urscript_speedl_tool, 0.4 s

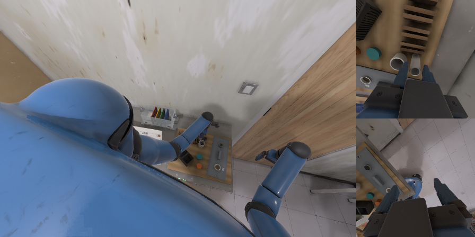R 516 720 181, 0 100 0, 79 0 -62, 94. L 184 835 435, 0 100 0, 23 1 97, 39. Base. Head 38 55. Camera 936, 0 82 57, 100 0 0

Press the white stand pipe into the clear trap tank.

speedl(in_tool([0.000, 0.000, 0.000, 0.00, 0.00, 0.00]), a=5) # right
rq_move(0) # right
speedl(in_tool([0.000, 0.001, 0.026, 0.00, 0.00, 0.00]), a=5) # left
rq_move(150) # left
set_base([0.000, 0.000, 0.000])
set_head([0.00, 0.00])
